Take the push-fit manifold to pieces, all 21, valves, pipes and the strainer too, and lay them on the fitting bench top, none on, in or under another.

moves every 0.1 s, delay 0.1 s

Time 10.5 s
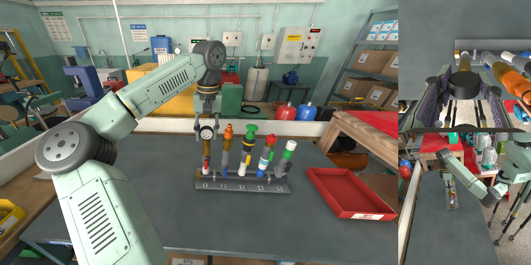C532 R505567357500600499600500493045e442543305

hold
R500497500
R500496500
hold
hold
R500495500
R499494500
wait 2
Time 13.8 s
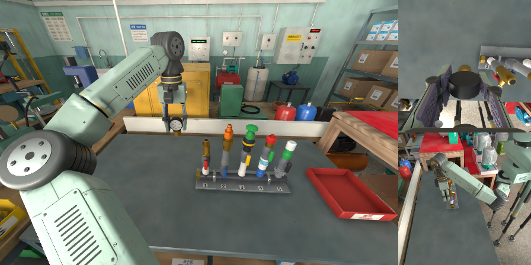C532 R476563366501600499600499500045e435543297

R460519510501491501500
R462520509500490500500e490503489
R460523509500490500500e491499487
R460524509500490501500
R462524511501491501500
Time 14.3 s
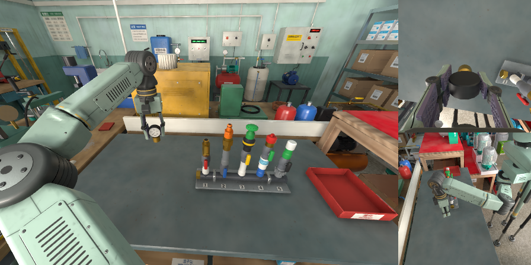C532 R453575371501600499598500518045e429546291

R463526513501492500500
R464529512500493500500
R465531511500494501500
R472535510501496501500
R478538507
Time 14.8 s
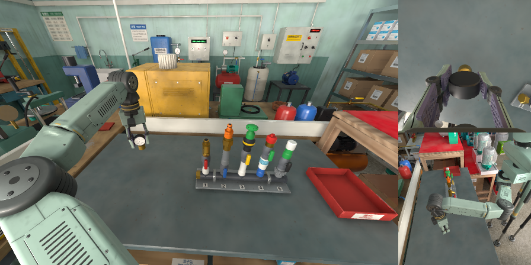C532 R434590377500600499595500531045e425554291

R485538504
R491535502500500500500
R497530501
R499525500
R500517498
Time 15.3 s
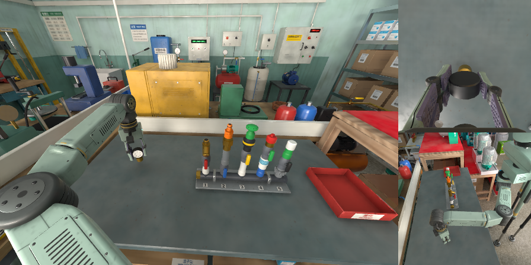C532 R428610379500600500595500532045e422564290

R500510498
R500504499
R500501500
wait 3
R500500500
hold
R500501500
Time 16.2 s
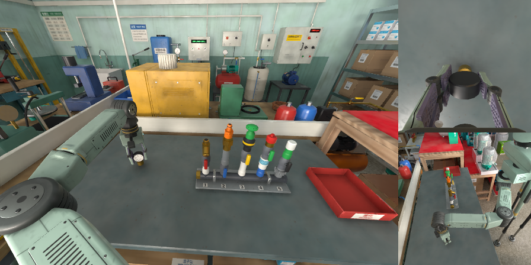C532 R428614378500600500595500532045e421566289

hold
R501501500
R501501501
R500502501
R500502500
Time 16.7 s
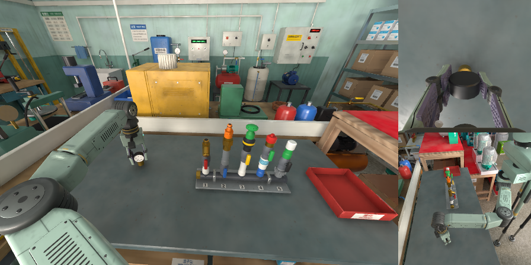C532 R428615379500600500595500532045e421567290

R500502500
R500501500
R500501499
R500502499
hold
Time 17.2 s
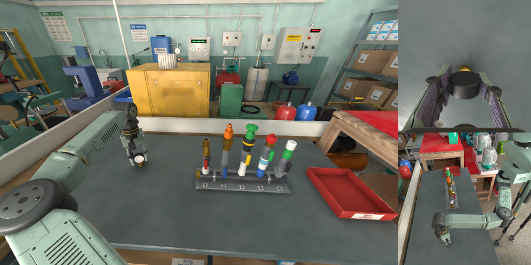C532 R428616378500600500595500532045e421567289

R501502500
R501502500
R500500500
hold
hold
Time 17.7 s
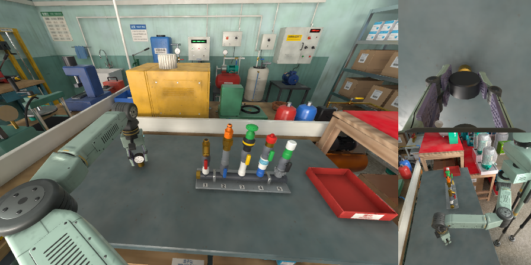C532 R428616378500600500595500532045e421567289

hold
hold
hold
R500500500500500500519
hold
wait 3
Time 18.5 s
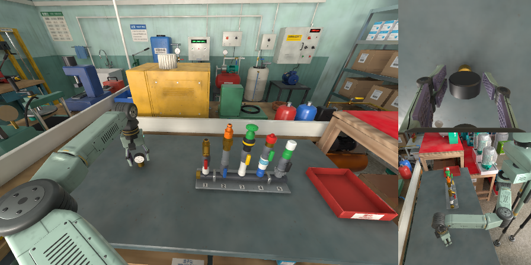C532 R428616378500600500595500532064e421568289

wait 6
R501500500
hold
hold
hold
R500494500
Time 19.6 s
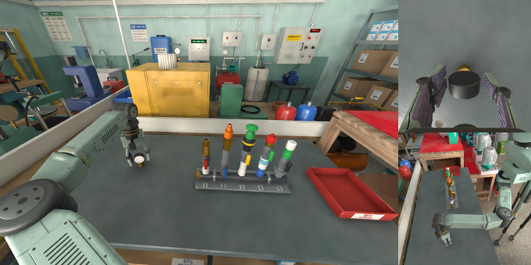C532 R428616378500600500595500532064e421568289

R500488501
R500481502
R500476501
R500469499
R501464497
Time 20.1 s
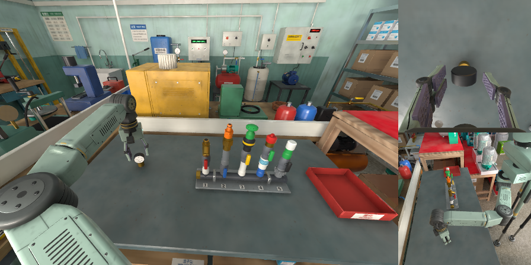C532 R428607379500600500595500532064e422564290

R508461494
R517460491
R527465485500502500500
R535472478500504500500
R539477475499505500500
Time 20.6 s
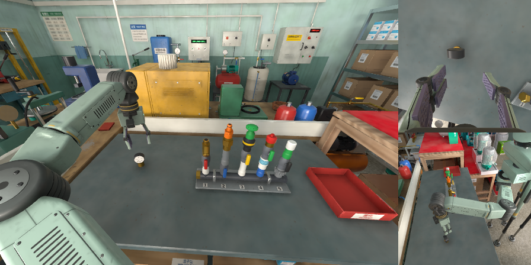C532 R437587373500600501595500530064e424553289

R540478475499506500488
R540479476500508499500
R539479476499509499500
R540478477499509499500
R540477479499509499500
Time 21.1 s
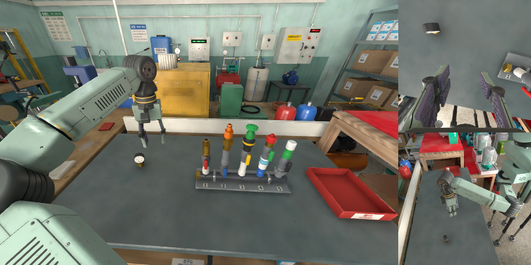C532 R459574360500600500599500516052e424547283

R540478479499509499500
R540480479499509499500
R539482481500508500500
R540483483500507500500e512485506
R542484484499506499500
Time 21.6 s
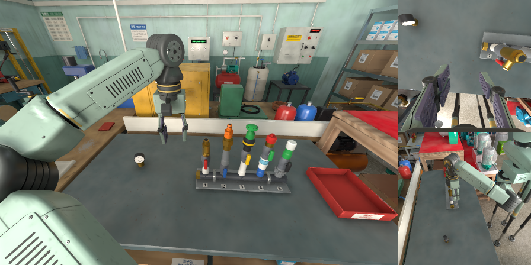C532 R481563349499600501600501500052e428540284

R541486487499505499500
R541489489
R539493490500502499500e517486510
R538496493
R538498496e519495519
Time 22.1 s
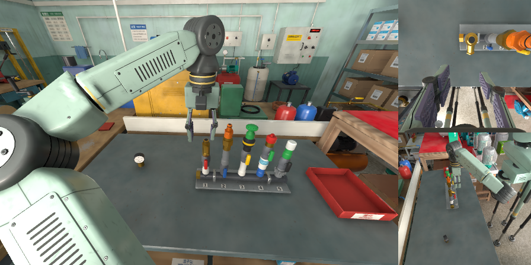C532 R503557342500600500600500494052e437532290

R536499498e519503525
R532500500
R527500506
R523500512
R514502518500500500500
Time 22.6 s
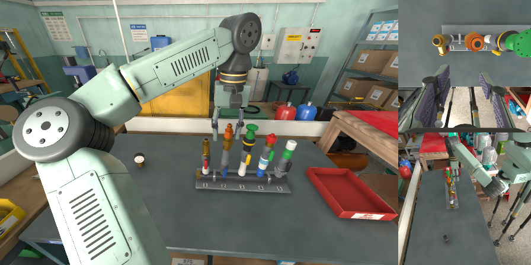C532 R520556343500600500600500494052e447530300

R507503522
R504503521
R503504519
R502507515
R501510511
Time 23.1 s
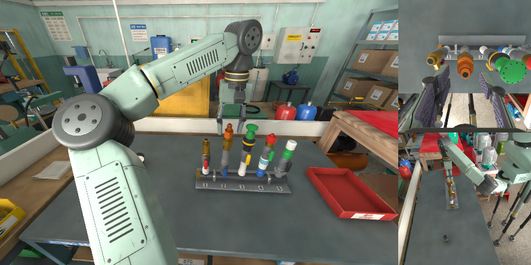C532 R524558353500600500600500494052e454531306

R500511506
R500510503
R500509501
R500508500
R500504499
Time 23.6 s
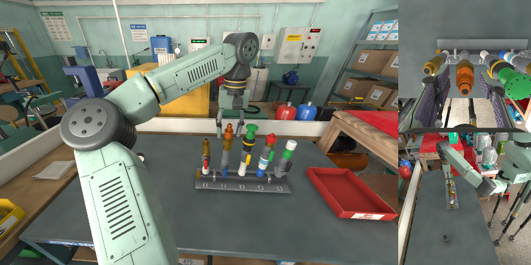C532 R524564356500600500600500494052e454533308

hold
R500500500
hold
R500500500500500500466
hold
R500499500
hold
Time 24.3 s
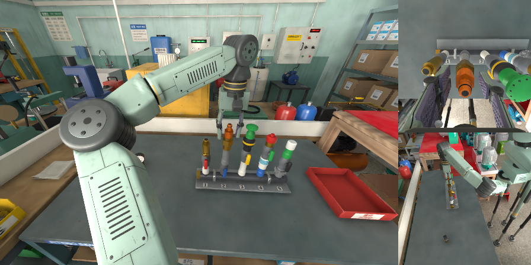C532 R524564356500600500600500494045e454534308

hold
hold
hold
hold
hold
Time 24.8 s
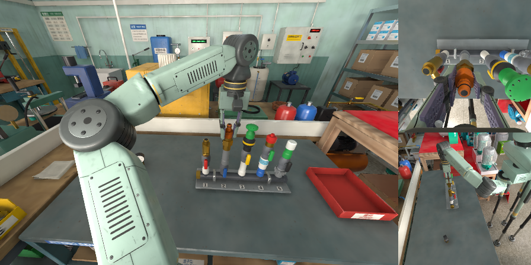C532 R524564356500600500600500494027e454534308

hold
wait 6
R499499501
R499498501
R500496500
hold
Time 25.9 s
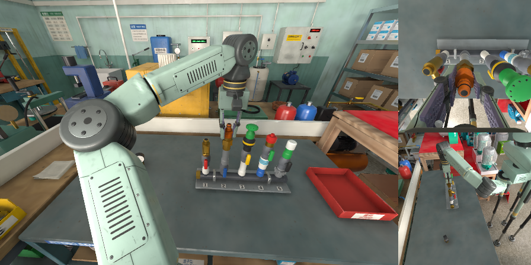C532 R524564356500600500600500494027e454534308

R500495499
R500494499
R500493499
R500492499
R500492499
R500492499
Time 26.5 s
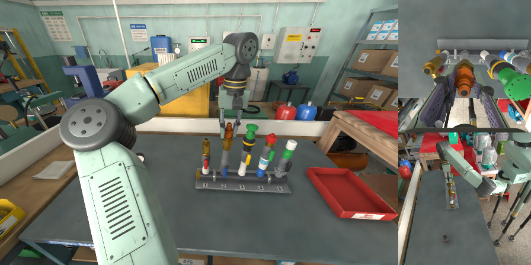C532 R524563356500600500600500494027e454533308

R500494500
R500495501
R501496501
R501495500
R501495499
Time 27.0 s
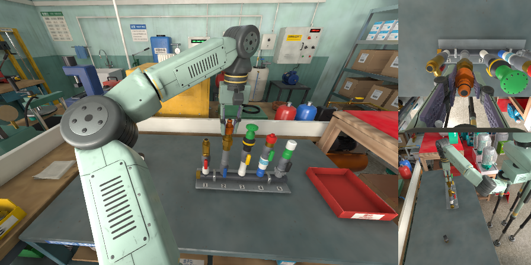C532 R524560356500600500600500494027e455532308

R500496500
R499498500
hold
R500500500
hold
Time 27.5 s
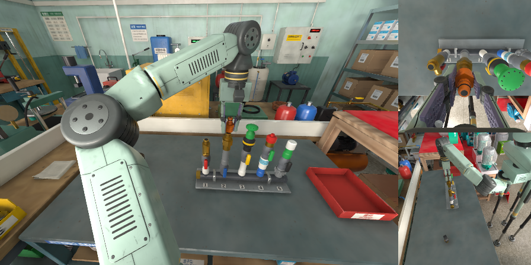C532 R524558356500600500600500494027e456531308

R500499500
R497496499e499496496
R493493499
R485494499
R477498499
R469502499
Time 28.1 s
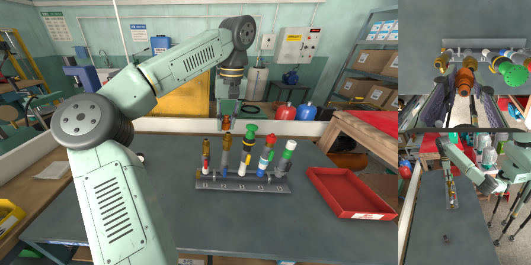C532 R519556355500600500600500494027e454530306

R463503499
R456504498
R452505496499499500500e472508479
R453507497499497500500
R455510499500496501500
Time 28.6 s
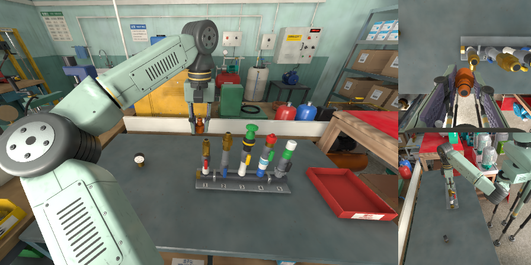C532 R497558354501600500600499495027e440535298

R456515500500494501500
R456518500500493500500
R457520501500492500500
R457523503499492501500
R457524502500492501500e484511480
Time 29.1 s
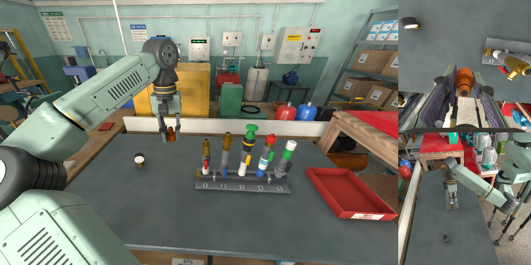C532 R473567355501600500600499507027e428543287

R455525501500491501500e486501471
R455524499500491500500
R456525499500491500500e487509478
R456527500500492500500
R457527499500493501500
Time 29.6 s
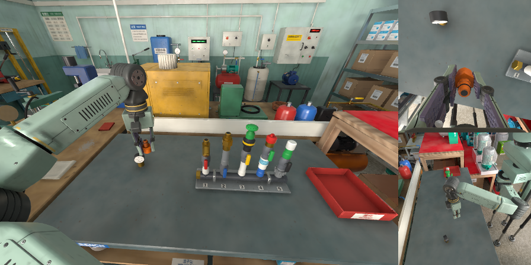C532 R448582355501600499597500524027e420548275

R463529500501494501500
R468532501500495501500
R475534501
R481535501500499500500
R487534500
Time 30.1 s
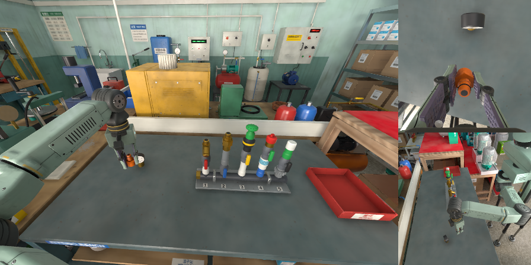C532 R431599355500600499595500532027e415557269

R494531499
R498529499
R499524500
R499521500
R500516500
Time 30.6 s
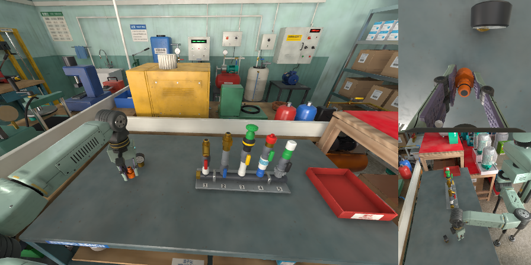C532 R428615355500600499595500532027e412566267

R500512500
R500508499
hold
R500501500
hold
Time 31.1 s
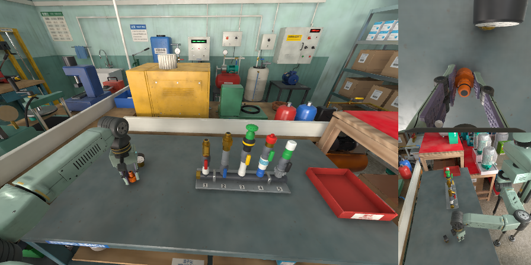C532 R428620355500600499595500532027e412569267

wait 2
R500500500
R500501500
R500502500
R500503500
hold
R500502501
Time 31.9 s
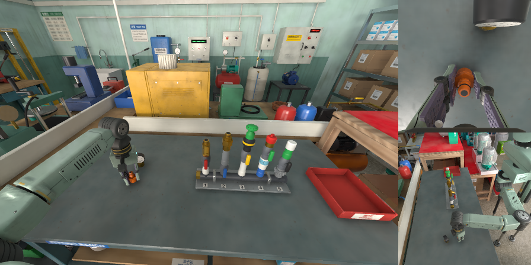C532 R428621355500600499595500532027e412570267

R500502500
R500503500
R499503500
R500500500
hold
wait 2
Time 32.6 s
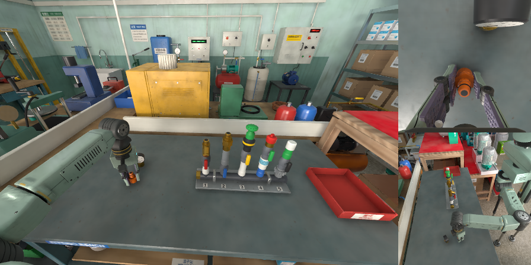C532 R428622355500600499595500532027e411570267

hold
hold
R500500500500500500521
hold
hold
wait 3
